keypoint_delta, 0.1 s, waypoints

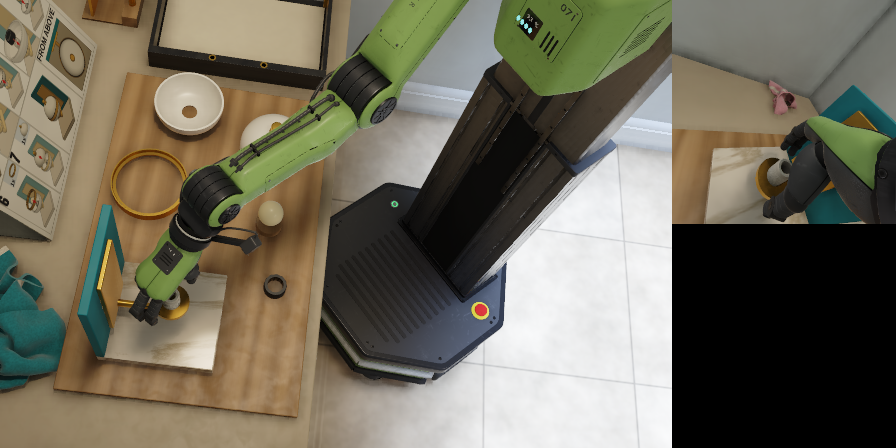R -78 1225 409, 0 100 0, -68 0 -74, 73, tips 15 3 124, 24 91 125, 7 91 126, -10 40 66. Base. Camera 1357, 14 90 41, 99 -15 0

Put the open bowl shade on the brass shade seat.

R496473519502500505497500498t500498500i500501500m500501500r500500499 B500500500
